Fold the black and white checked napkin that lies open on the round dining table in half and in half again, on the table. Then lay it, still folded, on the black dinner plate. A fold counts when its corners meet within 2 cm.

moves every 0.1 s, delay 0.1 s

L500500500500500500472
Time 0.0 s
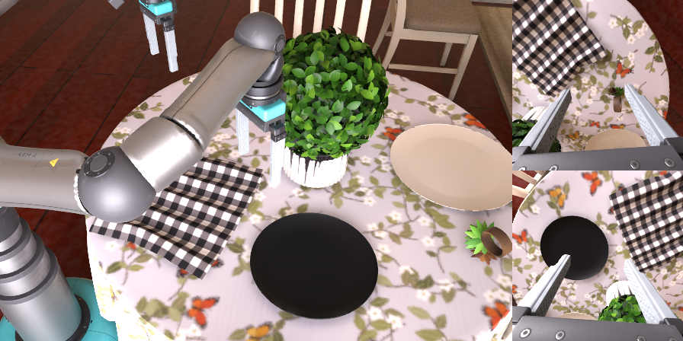C543 R501637396500600500442500581080e459596347 L447638484500600499442500581080e382589499

R500502501500505500500 L500503494500496500500
R501506502501512501500 L499508486499490500500
R501508503502517502500 L499512480498485500500
R501509504502518502500 L499513479498484500500
R501509504501518502500 L499513479498484500500
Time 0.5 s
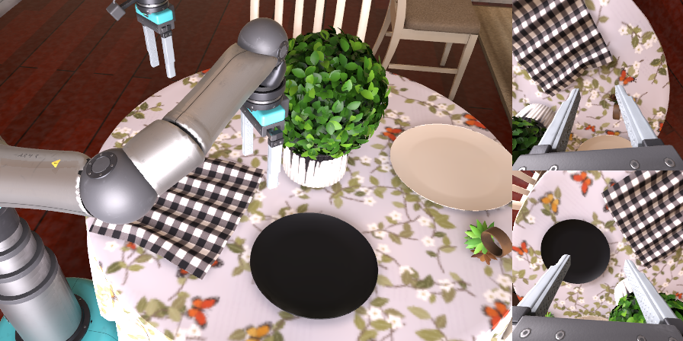C543 R501639397498600502460497592080e460598347 L447642476500600498427502569052e383590499

R501508504501518502500 L499512479498484499500
R501508504502518502500 L499512479498484499500
R501508503502518502500 L498512479498484500500
R501509503502518502500 L499513479498484500500
R501509504501518502500 L499512479498485500500
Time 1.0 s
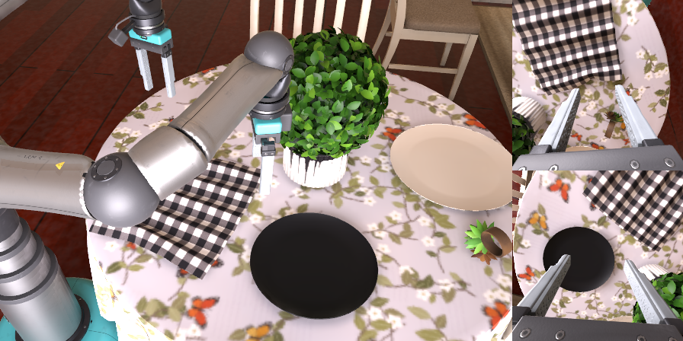C543 R502645399495600506497494600080e460600347 L446650464502600495409504541052e385591499

R501509504501518502500 L499512480498485500500
R501508504502518502500 L499512479498484500500
R501508503502518502500 L499512479499484499500
R501508503502518501500 L499512479499484499500e505498495
R501509504501518502500 L499512479498484500500e505499495
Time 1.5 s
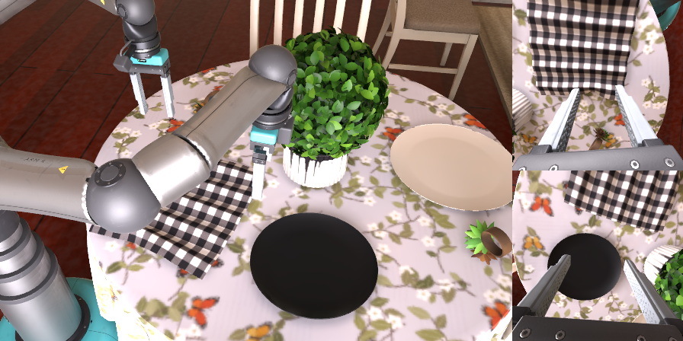C543 R503649401495599510527492596080e460602346 L445655454504600493401505516052e387592497

R502509504501518502500 L499512479498484500500e506500494
R502508504502518502500 L499513479498484500500e506500494
R501508503502518502500 L499512479498484499500
R501508503501518502500 L499512479498484499500
R502509504501518502500e499500498 L499513480498484500500
